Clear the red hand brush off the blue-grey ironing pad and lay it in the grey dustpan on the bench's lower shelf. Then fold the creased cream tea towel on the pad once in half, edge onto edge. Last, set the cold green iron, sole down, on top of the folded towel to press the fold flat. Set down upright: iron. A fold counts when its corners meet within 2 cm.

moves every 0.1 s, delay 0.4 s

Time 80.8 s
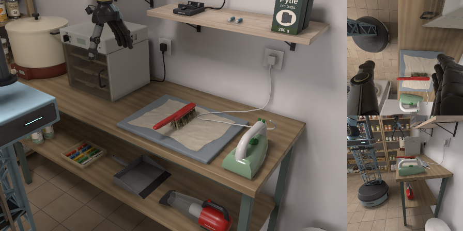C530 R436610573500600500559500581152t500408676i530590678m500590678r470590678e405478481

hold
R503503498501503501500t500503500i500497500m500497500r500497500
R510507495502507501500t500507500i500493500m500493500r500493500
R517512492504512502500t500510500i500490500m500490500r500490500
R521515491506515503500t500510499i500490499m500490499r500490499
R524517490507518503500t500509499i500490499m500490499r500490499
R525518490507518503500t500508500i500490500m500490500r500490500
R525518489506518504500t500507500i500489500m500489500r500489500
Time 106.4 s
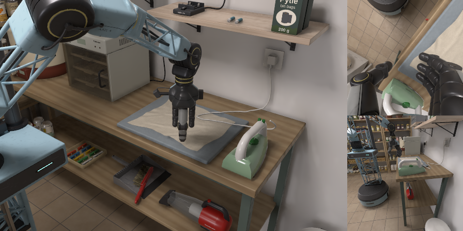C530 R510659504499600500503500600064t500455676i530543678m500542678r470543679e444538425

hold
hold
hold
R500502500r500499500
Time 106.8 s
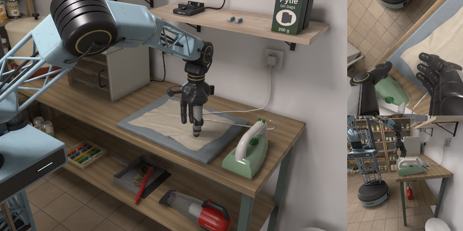C530 R519661513499600501488499599064t500455676i530543678m500542678r470543679e453547429

R502514501t500504500i500496500m500497501r500496500
R503527501t500507500i500492500m500493501r500492500
R504535500t500511500i500489500m500490501r500489500
R503535499t500505500i500495500m500495500r500494500
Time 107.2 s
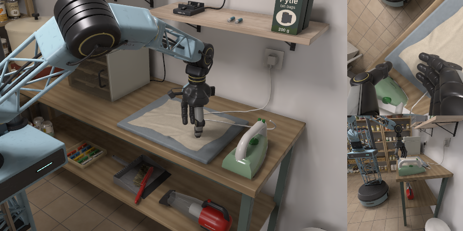C530 R520663514500600501486499599064t500455676i530543678m500542678r470543679e454548430

R501529500t500505500i500495500m500494500r500494500e511515502
R500523500t500502499i500498499m500498499r500498499e509512501
R500512500t500507498i500496499m500496499r500496499e504506501
Rt500503500i500498500m500498500r500499500e501502500
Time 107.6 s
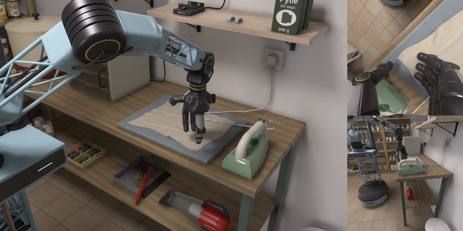C530 R521671515500600501486499599056t500459676i530538678m500538678r470538679e457553431

Rt500503500i500499500m500498500r500498500
Rt500506499i500497499m500496499r500496499
Rt500500501i500499500m500499500r500499500
R500501500m500501500r500501500
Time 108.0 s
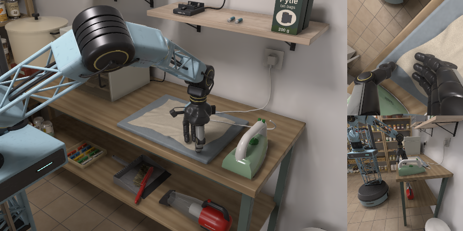C530 R522682515500600501486499599044t500464676i530532678m500532678r470531678e461558432

R500502500t500497501i500501501
R500503500
R500502500
hold
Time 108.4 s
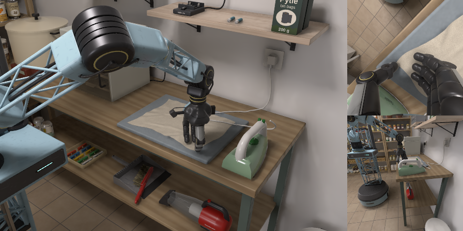C530 R521683515500600501486499599036t500469675i530530677m500529678r470528678e461558432

hold
R499501500t500504500i500497500m500497500r500497500
R499502501t500505500i500495500m500496500r500495500
R499502502m500496500
R500502503t500505500i500495500m500496500r500496500
R500502503t500505500i500495500m500496500r500495500
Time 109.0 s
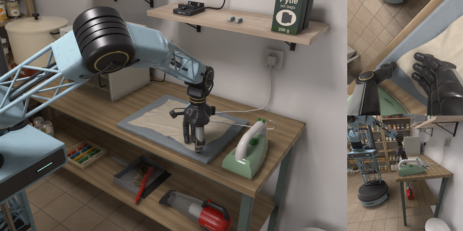C530 R521683515500600501486499599040t500467676i530530678m500530678r470530678e461558432

R499502503t500505500i500495500m500496500
R499502503t500505500i500495500m500496500r500496500
R499502503t500505500i500495500m500496500r500495500
R499502503t500505500i500495500m500496500
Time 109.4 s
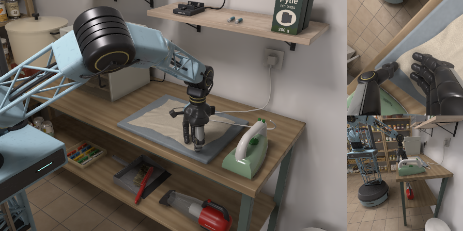C530 R521683516500600501486499599032t500471676i530526678m500526678r470525678e461558433

R499502503500499500500t500506500i500495500m500496500r500495500
R499502503t500506500i500495500m500496500r500495500
R499502503t500506500i500495500m500496500
R499502503500500500500t500506500i500495500m500496500r500495500
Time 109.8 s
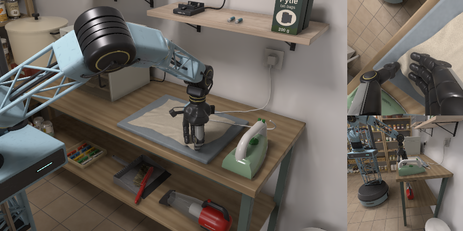C530 R521683517500600501486499599022t500476676i530521678m500521678r470519678e461558434

R499503503t500506500i500495500m500496500r500495500
R499502503t500506500i500495500m500496500r500495500
R499502502t500506500i500495500m500496500r500495500
R499502502t500506500i500494500m500496500r500495500
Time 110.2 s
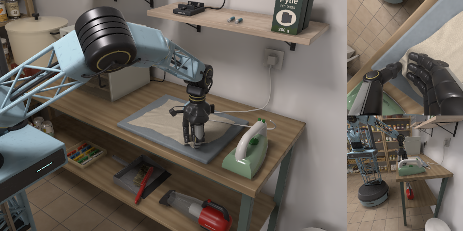C530 R521683518500600501485499599011t500482676i530516678m500516678r470514678e462559435

Rt500506500i500494500m500496500r500495500
Rt500506500i500494500m500495500r500495500
Rt500507499i500494500m500494500r500496500
Rt500506497i500497498m500496498r500498499
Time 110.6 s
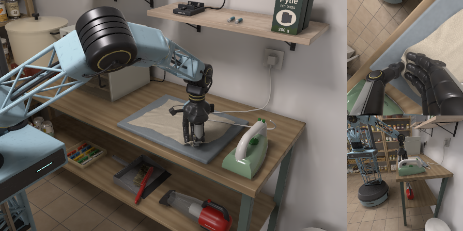C530 R521683520500600501485499599001t500487676i530511678m500512678r470509678e462559436

Rt500515493i500493497m500491496r500494497
Rt500523488i500490495m500486494r500490495
Rt500525487i500490495m500484494r500490495
Ri500493497
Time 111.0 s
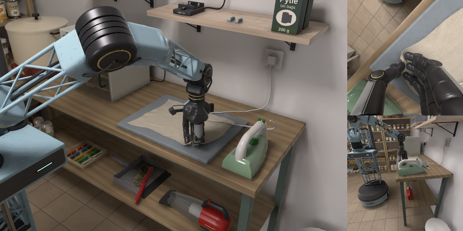C530 R521683520500600500485500599000t500489678i530505679m500512680r470504678e462559436

Rt500523488r500496499
hold
hold
hold
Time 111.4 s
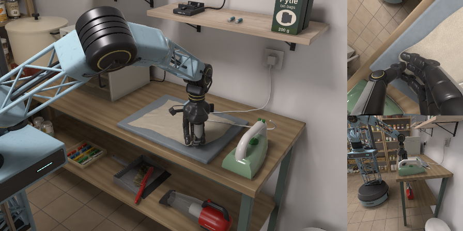C530 R521683520500600501485500599000t500492676i530496674m500514679r470495674e462559436

R497491508498500500500
R495479516495499500500
R493467526493498499500
R493464531492497498500
R494472537492497498500
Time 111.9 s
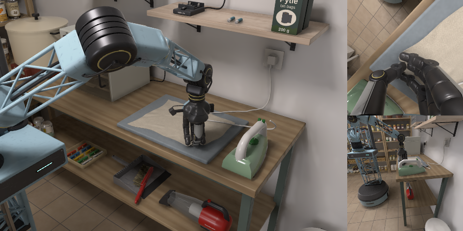C530 R521683520500600501485499599000t500492676i530494674m500514679r470494674e462559436

R494484541491497499500
R496498540492498499500
R498504536494498498500e504518539
R499506527495498498500
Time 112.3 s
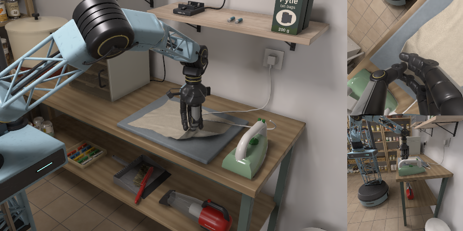C530 R518670531502600491482509598000t500494676i530494673m500516680r470493674e459555446

R499506521496499499500
R499503512
R499501504
R500499499
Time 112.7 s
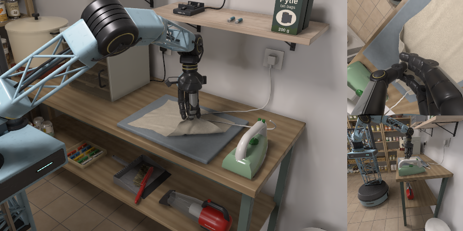C530 R517669545503598482480518596000t500494676i530494673m500516680r470493674e459559464

hold
hold
hold
hold
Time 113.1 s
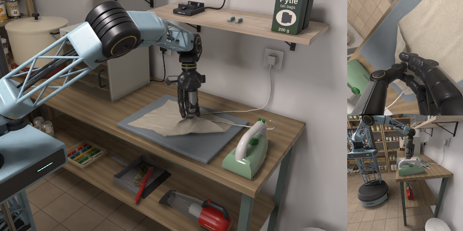C530 R517670550504598478479522595000t500494676i530494673m500516680r470493674e460563471

R500500500
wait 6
R499500506499495499500
R497501514499490499500
R495502521499486499500
R496503523499484499500
R496503525498482499500
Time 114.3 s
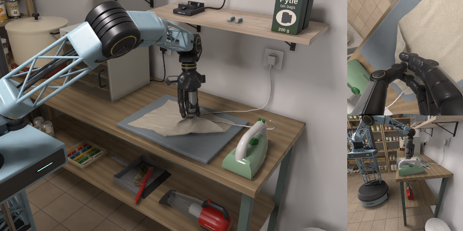C530 R517670550504598479479522595000t500494676i530494673m500516680r470493674e460563471

R496503526498482499500
R495503526498482498500
R495502526499481498500
R493503528499481499500
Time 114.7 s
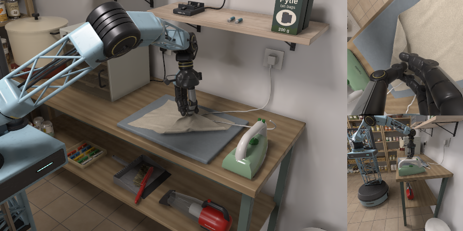C530 R516671556509597478465523591000t500494676i530494673m500516680r470493674e459564476

R491504528499482499500e499509515
R481507531498484498500e496507517
R472507532499486498500
R465508530499491498500
